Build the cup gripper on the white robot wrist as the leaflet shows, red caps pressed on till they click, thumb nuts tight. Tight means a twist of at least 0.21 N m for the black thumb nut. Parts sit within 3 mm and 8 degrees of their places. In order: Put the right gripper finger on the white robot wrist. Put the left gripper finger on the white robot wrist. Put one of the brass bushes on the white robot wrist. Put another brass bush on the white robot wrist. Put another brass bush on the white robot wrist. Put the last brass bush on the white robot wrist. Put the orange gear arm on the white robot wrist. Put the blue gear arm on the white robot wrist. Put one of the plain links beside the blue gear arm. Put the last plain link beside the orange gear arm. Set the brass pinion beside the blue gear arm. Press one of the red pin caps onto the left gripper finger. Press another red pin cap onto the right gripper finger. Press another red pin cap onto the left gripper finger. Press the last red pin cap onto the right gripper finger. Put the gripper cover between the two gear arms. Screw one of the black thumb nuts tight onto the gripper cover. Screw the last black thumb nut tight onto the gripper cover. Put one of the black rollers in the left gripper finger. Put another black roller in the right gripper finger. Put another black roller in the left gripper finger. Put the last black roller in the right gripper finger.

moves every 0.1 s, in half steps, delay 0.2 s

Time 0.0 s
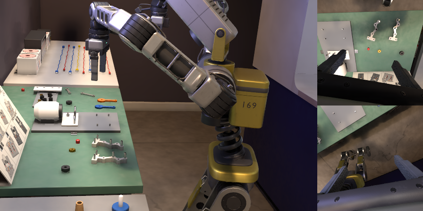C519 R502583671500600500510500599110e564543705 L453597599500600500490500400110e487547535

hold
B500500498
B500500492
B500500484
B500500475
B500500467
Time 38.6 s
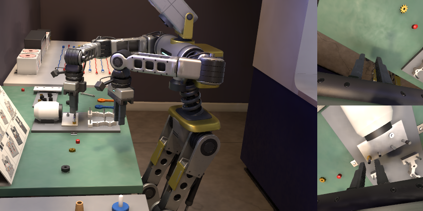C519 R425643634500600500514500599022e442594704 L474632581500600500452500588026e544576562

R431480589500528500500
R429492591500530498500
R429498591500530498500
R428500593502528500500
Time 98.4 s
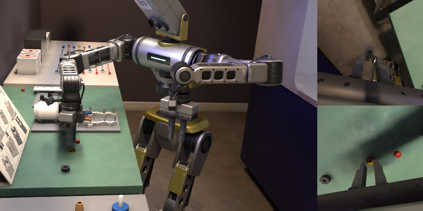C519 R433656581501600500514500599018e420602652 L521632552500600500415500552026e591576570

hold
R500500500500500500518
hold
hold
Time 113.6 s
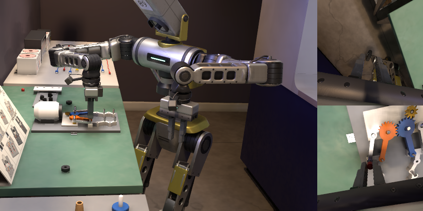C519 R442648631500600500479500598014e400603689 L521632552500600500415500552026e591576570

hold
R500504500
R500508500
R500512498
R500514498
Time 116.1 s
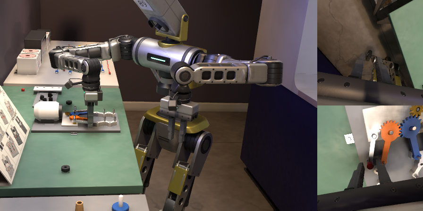C519 R442652631500600500479500598029e400605689 L521632552500600500415500552026e591576570

R486448508500506500500
R460444519500508500500
R434444529500510500500
R412458539500510500500
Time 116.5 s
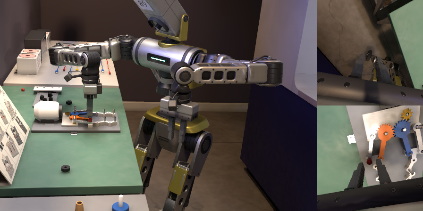C519 R441644632500600500482500598029e399601690 L521632551500600500415500552026e591576570

R398478545500510500500
R394492548500512500500e501486586
R393498550502512500500e506486578 Le500496500
R391498549502512500500
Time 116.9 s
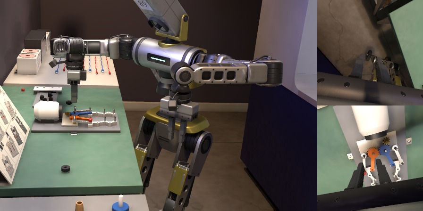C519 R422635640500600499489501599029e397597706 L521632552500600500415500552026e591576570

R391500549500512500500
R392502547500512500500
R392500547500512502500
R394500548502512502500
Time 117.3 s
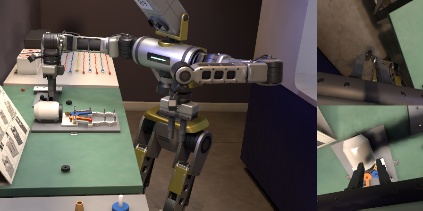C519 R398634651501600500498500600029e399594721 L521632552500600500415500552026e591576570

R394500548502512502500
R392502547500512502500
R392502547500512500500
R392500547500512500500
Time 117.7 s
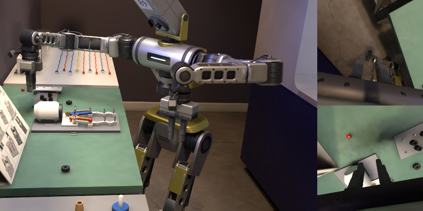C519 R374634661500600500508500600029e400594727 L521632552500600500415500552026e591576570

R392502546500512502500
R396518544502512502500
R405540540502510502500
R430566528500510502500
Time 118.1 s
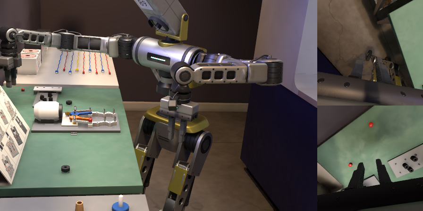C519 R350635672501600499517500599029e399594722 L521632552500600500415500552026e591576570

R456582516500510502500
R477576506501508504500
R490560500
R496534497500502502500
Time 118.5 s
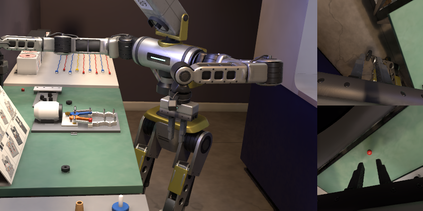C519 R334648680501600499525500597029e398596712 L521632552500600500415500552026e591576570

hold
hold
hold
R500508500
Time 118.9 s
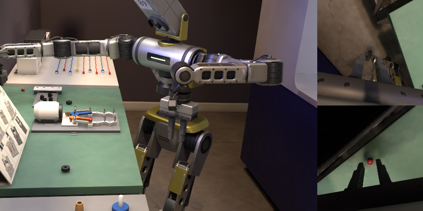C519 R333656680500600500527500596029e398600711 L521632552500600500415500552026e591576570

R500518500
R500526500
R500526500
R500514500
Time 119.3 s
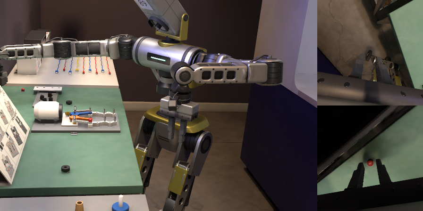C519 R333659680500600500527501596029e398600711 L521632552500600500415500552026e591576570

R500504500
hold
hold
R500500500500500500478
hold
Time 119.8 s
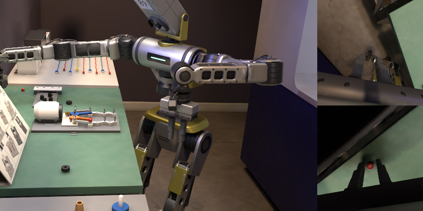C519 R333661680500600500527501596029e398602710 L521632552500600500415500552026e591576570

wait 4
R500498500
R500488500
R500476500
R500462500
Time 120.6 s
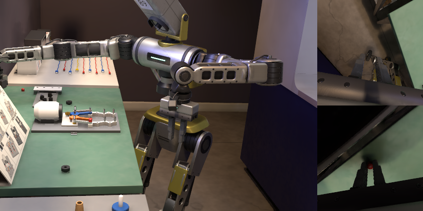C519 R333661680500600500527501596014e398602710 L521632552500600500415500552026e591576570

R502448500500498500500
R511428498500496498500
R524414492500496498500
R552422481502496500500
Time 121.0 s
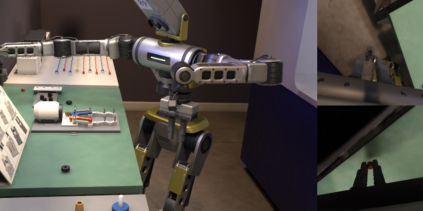C519 R333653680500600500527501596014e398598712 L521632552500600500415500552026e591576570

R580438472500496500500
R599460467500494498500e513486561
R610482463500494498500e515492552
R615494460498496498500
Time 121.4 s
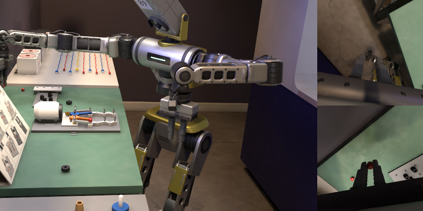C519 R344636676499600500523500597014e399594721 L521632552500600500415500552026e591576570

R615500460498496498500
R615502462500494498500
R615502460501494496500
R615502460499496496500
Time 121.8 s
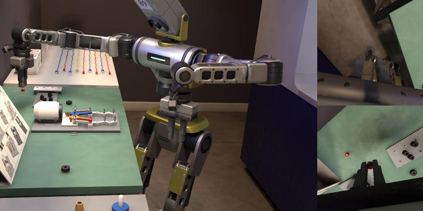C519 R368633668499600500519500598014e402593731 L521632552500600500415500552026e591576570

R615502460498496498500
R615502460500494498500
R615502458500494498500
R615502458500496498500e484500442
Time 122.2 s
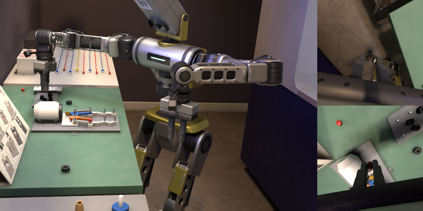C519 R394633660499600500516500599014e401594730 L521632552500600500415500552026e591576570

R615500460500496498500
R615502460498494498500
R613506459498494498500
R602526464500496498500
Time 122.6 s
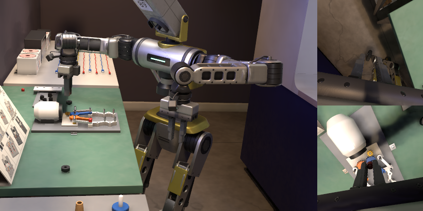C519 R419634651499600500512500599014e398594718 L522632552500600500415500552026e591577570

R585544471500496498500
R554552481500496498500
R526552490
R509534497
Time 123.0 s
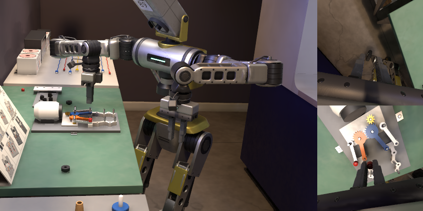C519 R441639643499600500508500600014e398597699 L521632551500600500415500552026e591577570

hold
R500500500
hold
B500500499
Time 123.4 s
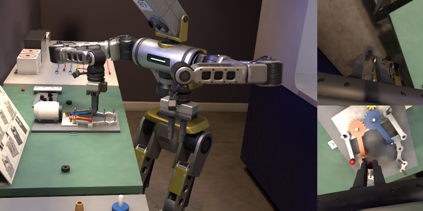C519 R445646642500600500507500600014e398601696 L521632552500600500415500552026e591577570

R500500500 B500500490
B501500474
B502500457
R498502502 L496500501 B503500448
B503500448
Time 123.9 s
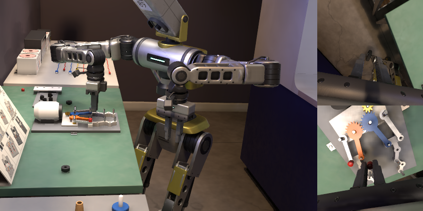C519 R444646645500600500511500599014e399601700 L517632552500600500416500555026e587577567

B502500458
B501500475
L502500498
R502498498
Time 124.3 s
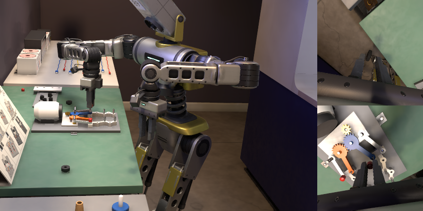C519 R438646657500600500526500597014e403601718 L496632553500600500426500567026e568577558

L502500498
hold
hold
R500512502
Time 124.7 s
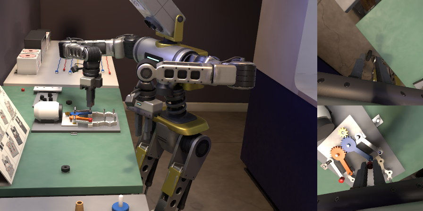C519 R438646657500600500527500596014e403601720 L495632553500600500427500568026e567577557

R498522502
R498524502
R500520500
R500518500
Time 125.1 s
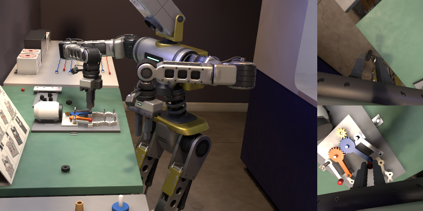C519 R438649658500600500527500596014e403602720 L495632553500600500427500568026e567577557

R500516500
R500512500
R500514500
hold
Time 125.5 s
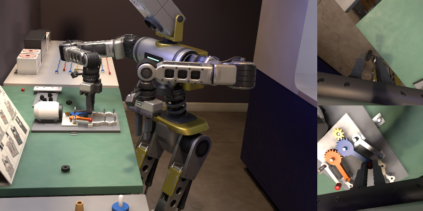C519 R438652658500600500527500596014e404604721 L495632553500600500427500568026e567577557

hold
R500508500
R500502502
R500500500
hold
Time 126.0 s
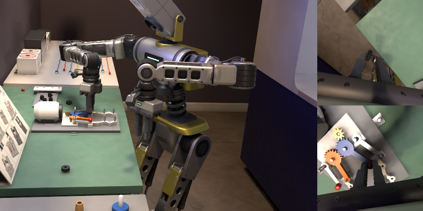C519 R438652658500600500527500596014e404604721 L495632553500600500427500568026e567577557

hold
hold
R500500500500500500515
hold
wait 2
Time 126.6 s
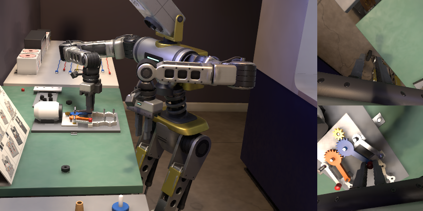C519 R438652658500600500527500596028e404604721 L495632553500600500427500568026e567577557

R500498500
R500488500
R498476500
R494462499
R484450497
